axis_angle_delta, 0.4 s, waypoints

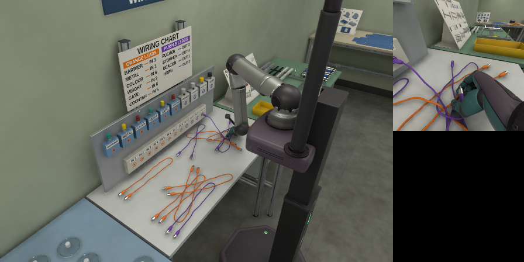R 444 -253 15, 58 0 -82, 3 -100 2, 9, tips 17 30 124, 15 66 125, 6 43 74, -10 40 66, -22 40 58. Base. Camera -253 1022 1055, 49 -66 -58, -80 -59 0

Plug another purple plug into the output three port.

position: -0.5 0.2 1.3; rotation: 0.48 0.83 0.29 0.3; gripper: 1.8; thumb: -0.6 -0.8 0.1; index: 0.0 0.0 0.0; middle: 0.0 0.0 0.0; ring: 0.0 0.0 -0.1; little: 0.1 0.0 0.1
base: 0.0 0.0 0.0
